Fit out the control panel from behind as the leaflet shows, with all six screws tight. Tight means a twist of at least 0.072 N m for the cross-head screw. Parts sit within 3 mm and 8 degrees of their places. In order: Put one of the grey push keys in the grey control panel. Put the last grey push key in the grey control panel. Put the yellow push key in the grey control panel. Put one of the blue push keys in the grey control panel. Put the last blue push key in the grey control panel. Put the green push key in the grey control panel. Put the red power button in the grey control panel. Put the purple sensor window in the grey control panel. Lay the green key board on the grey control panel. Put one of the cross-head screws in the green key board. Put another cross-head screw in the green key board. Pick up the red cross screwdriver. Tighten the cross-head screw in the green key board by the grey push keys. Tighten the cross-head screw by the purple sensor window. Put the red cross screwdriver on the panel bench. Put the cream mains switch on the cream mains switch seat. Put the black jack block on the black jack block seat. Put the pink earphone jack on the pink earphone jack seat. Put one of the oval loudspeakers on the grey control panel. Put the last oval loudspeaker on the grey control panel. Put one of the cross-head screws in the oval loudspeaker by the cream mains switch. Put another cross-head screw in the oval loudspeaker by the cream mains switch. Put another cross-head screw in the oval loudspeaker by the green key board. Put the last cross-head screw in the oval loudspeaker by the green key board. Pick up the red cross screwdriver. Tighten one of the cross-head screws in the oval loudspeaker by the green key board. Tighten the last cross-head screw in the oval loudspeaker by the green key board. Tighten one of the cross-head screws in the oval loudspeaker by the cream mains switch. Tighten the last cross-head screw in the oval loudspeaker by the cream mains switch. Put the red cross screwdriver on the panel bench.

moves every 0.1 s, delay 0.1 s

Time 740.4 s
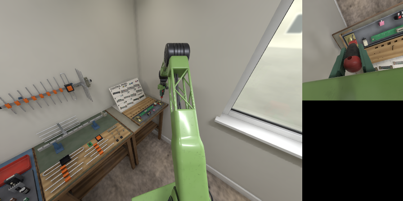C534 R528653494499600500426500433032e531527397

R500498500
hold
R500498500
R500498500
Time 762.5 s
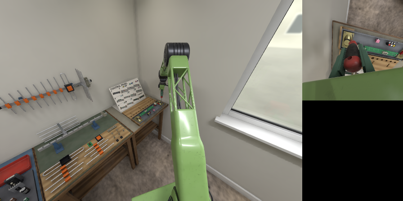C534 R528652494500600500492500400032e530527397

R500500500500461500500
R500500500500461500500
R501500500500461500500
R501499500500461500500
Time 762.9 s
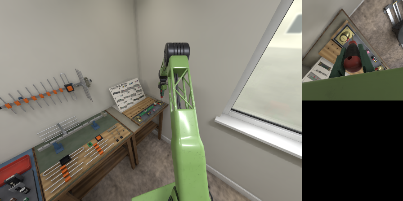C534 R528652494500600500550500414032e530527397

R500500500500460500500
R500500500500460500500
R500500500500461500500
R499499499500461499500
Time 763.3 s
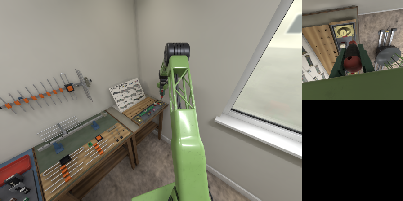C534 R528652494500600500591500458032e530527396

R499499499500461499500
R500500500500461500500
R501500500500460500500
R500500500500460500500
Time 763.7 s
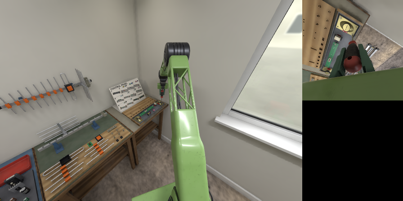C534 R528652494500600500599500510032e530527396

R500499500500461500500
R500500500500461500500
R500500500500461500500
R500500500500467500500
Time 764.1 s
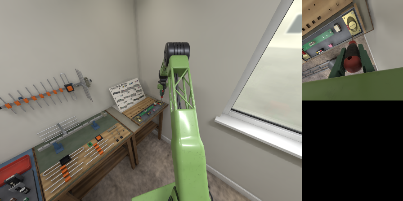C534 R528652494500600500575500566032e530526396

R500500500500482500500
R500499500
hold
hold
hold
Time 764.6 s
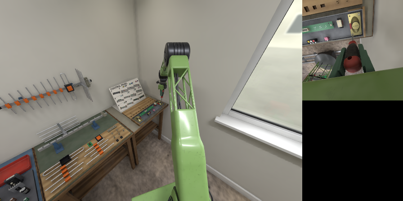C534 R528652494500600500558500581032e530526396

R500500500
R500501500
R500502500
R500503500
R500502500
R500502500
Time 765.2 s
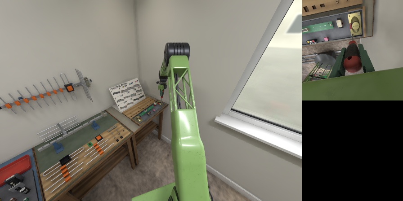C534 R528653494500600500558500581032e530527397

R500502500
R500503500
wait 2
R500502500
hold
R500503500
hold
R500504500
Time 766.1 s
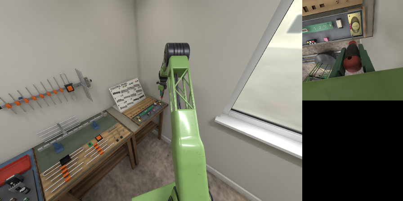C534 R528654494500600501558500581032e530527397

hold
R500504500500504500500
R500503501499514500500
R500504501499523500500
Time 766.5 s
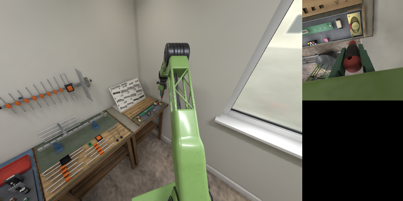C534 R528654494500600500566500575032e530528397

R500504500500526500500
R500504498501526500500
R500504500500526500500
R500504501499526500500
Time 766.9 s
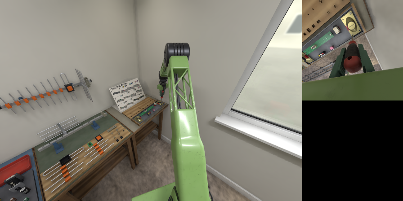C534 R528654494500600501587500549032e530527397

R500504501499527500500
R500504500500527500500
R500504500500526500500
R500504500500526500500
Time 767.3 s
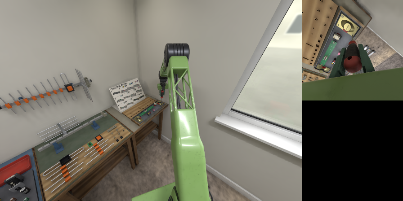C534 R528654494500600500600500505032e530528397

R500504500500526500500
R500505500500526500500
R500504500500527500500
R500504500500527500500
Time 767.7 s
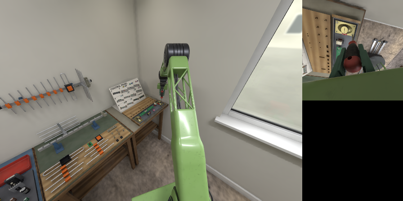C534 R528654494500600500594500466032e530528397

R500505500500526500500
R500504500500526500500
R500504500500526500500
R500505500500526500500
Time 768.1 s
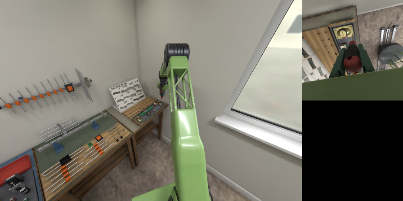C534 R528654494500600500577500436032e530528397

R500505500500527500500
R500504500500527500500
R500504500500526500500
R500504500500526500500
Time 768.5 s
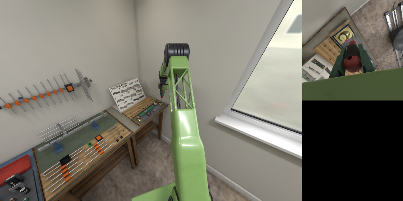C534 R528654494500600500541500409032e530528397

R500505500500526500500
R500505500500526500500
R500504500500527500500
R500504500500527500500
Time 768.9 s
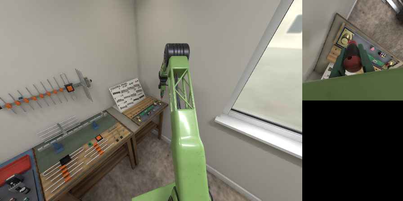C534 R528654494500600500502500400032e530528397

R500505500500526500500
R500504500500526500500
R500504500500526500500
R500505500500526500500
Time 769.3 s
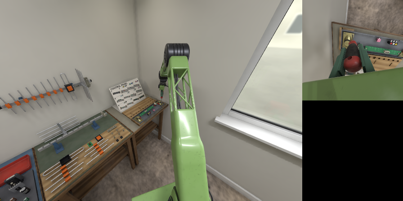C534 R528654494500600500463500407032e530528397

R500505500500527500500
R500502500500522500500
R499500500500509499500
R499499500500499499500
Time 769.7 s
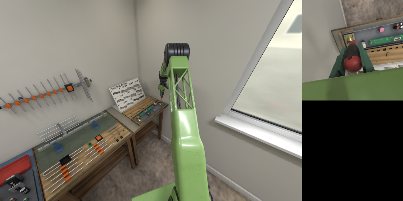C534 R528654494500600500438500421032e530527397

R500499500500496500500
R501499500500497501500
R501498500
R500498500500499500500
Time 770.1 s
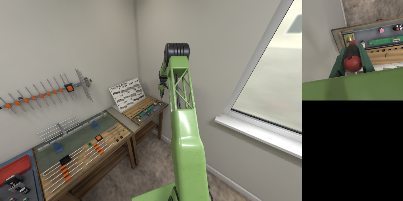C534 R528653494500600500442500419032e530527397

R500498500
R500498500
hold
hold
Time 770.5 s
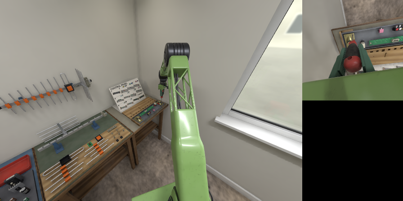C534 R528653494500600500442500418032e530527397

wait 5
R500500500500494500500
R500500500500478500500
R500500500500465500500
R500500500500461500500
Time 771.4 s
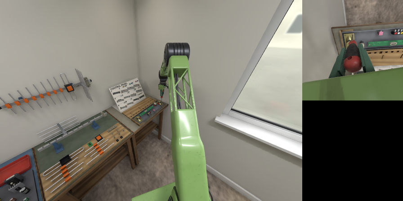C534 R528653494500600500462500407032e530527397

R500499500500461500500
R500499500500461500500
R500500500500461500500
R500500500500461500500
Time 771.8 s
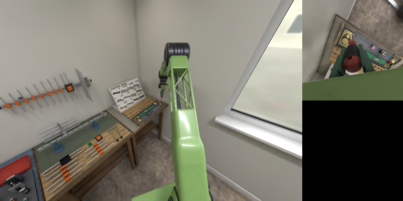C534 R528653494500600500522500402032e530527397

R500500500500461500500
R500500500500461500500
R500500500500460500500
R500499500500460500500
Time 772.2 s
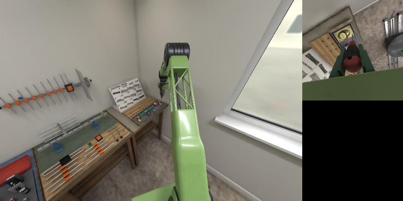C534 R528653494500600500568500427032e530527397

R500499500500461500500
R501500500500461500500
R501500500500461500500
R499500500500461499500
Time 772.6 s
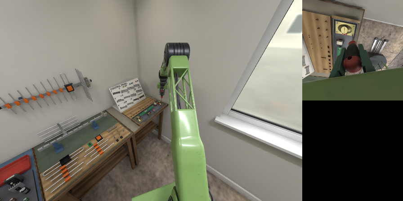C534 R528653494500600500599500487032e531527397

R498500500500460499500
R500500499500460500500
R501499499500461500500
R500499500500461500500
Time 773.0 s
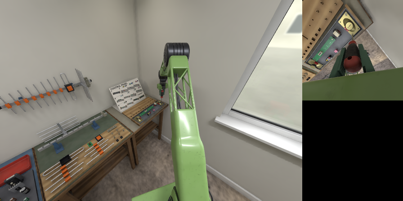C534 R528653494500600500592500540032e530527397

R500500501500461500500
R501500500500467500500
R500499500500482500500
hold
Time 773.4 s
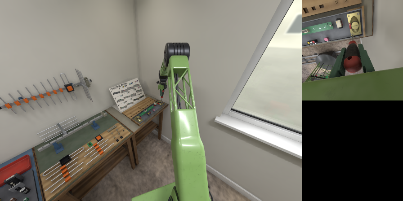C534 R528653494500600500553500585032e530527396

hold
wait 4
R499500500
hold
hold
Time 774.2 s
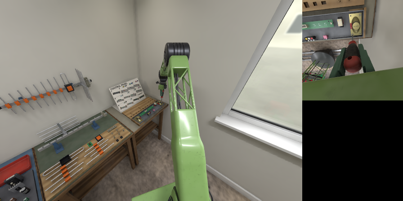C534 R528653494500600500552500585032e530527397

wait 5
R500501499
hold
R500502500
R500502500
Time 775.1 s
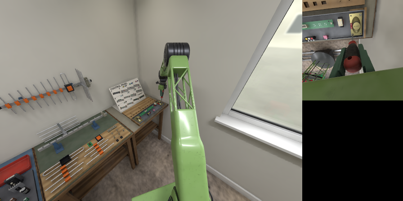C534 R528653494500600500552500585032e530527397

R500502500
R500502500
hold
R500503500
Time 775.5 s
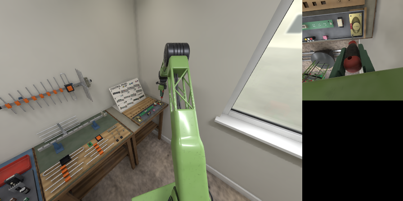C534 R528654494500600501552500585032e530527397

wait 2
R500502500
hold
R500503500
hold
R500504500
hold
R500504500500504500500
R500503500500514500500
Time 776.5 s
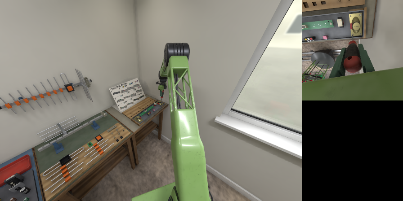C534 R528654494500600500553500585032e530527397

R500503500500523500500
R500504501499526500500
R500504500500526500500
R500504500500526500500
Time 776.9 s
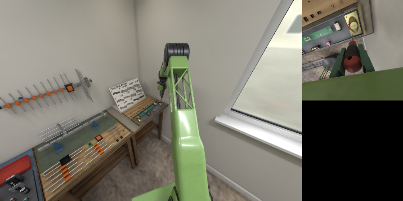C534 R528654494500600500578500563032e530527397

R500504500500526500500
R500504500500526500500
R500504500500527500500
R500504500500527500500
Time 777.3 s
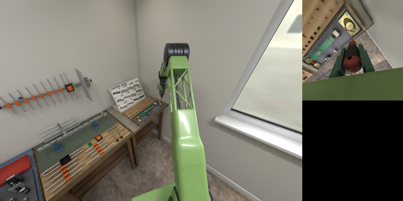C534 R528654494500600501596500527032e530528397

R500504500500526500500
R500504500500526500500
R500504501499526500500
R500505500500526500500
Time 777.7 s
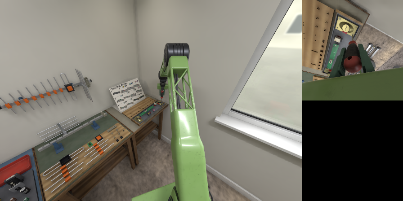C534 R528654494500600500599500488032e530528397

R500504500500527500500
R500504500500527500500
R500504500500526500500
R500505500500526500500
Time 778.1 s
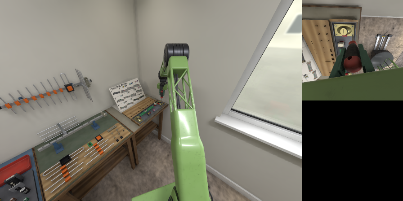C534 R528654494500600500586500450032e530528397

R500504500500526500500
R500505500500526500500
R500504500500526500500
R500504500500526500500
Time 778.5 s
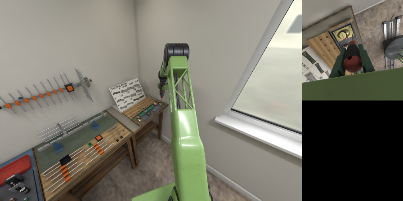C534 R528654494501600500560500420032e530528398

R500505499501527500500
R500505500500527500500
R501504500500526501500
R501504500500526501500
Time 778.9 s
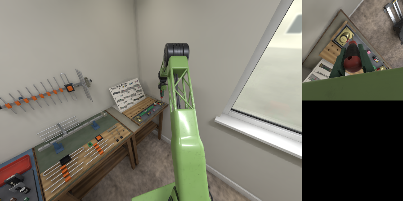C534 R528654494501600500524500403032e530528397

R500504500500526500500
R499505500500526499500
R500505500500527500500
R501504500500527501500
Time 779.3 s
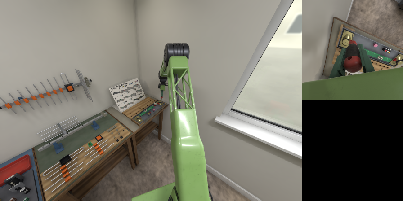C534 R528654494501600501484501401032e530528397

R500504500500526500500
R499504500500526499500
R500503500500521500500
R501500500
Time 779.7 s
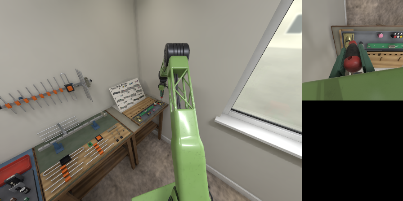C534 R528654494501600500448501415032e530527397

R500499500500500500500
R499499501499496499500
R500499500500496500500
R501499500
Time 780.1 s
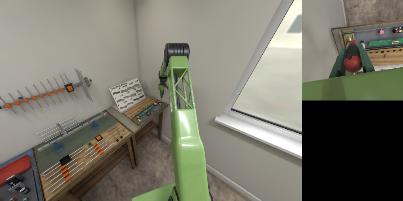C534 R528654494501600500447500415032e530527397

R501497500
R500497500
hold
hold
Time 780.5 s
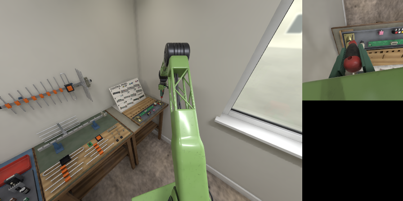C534 R528653494500600500448500415032e530527397

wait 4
R500499500
R500499500500494500500
R500499500500478500500
R499500500500465499500
